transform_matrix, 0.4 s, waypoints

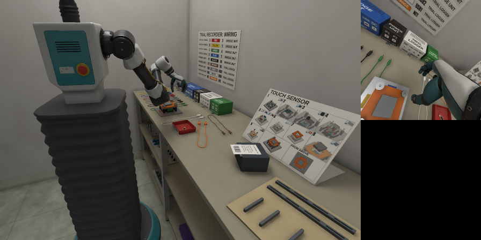R 425 -476 172, 0 0 -100, 8 -100 0, 63, tips 15 7 124, 24 85 125, 6 86 125, -10 40 66, -22 39 60. Base. Camera -892 -301 534, 90 -13 -41, -15 -99 -1
matrix: 0.997 0.078 -0.003 0.425 0.078 -0.997 0.002 -0.476 -0.003 -0.002 -1.000 0.172; gripper: 0.063; thumb: 0.015 0.007 0.124; index: 0.024 0.085 0.125; middle: 0.006 0.086 0.125; ring: -0.010 0.040 0.066; little: -0.022 0.039 0.060
base: 0.000 0.000 0.000

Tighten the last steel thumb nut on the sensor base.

done
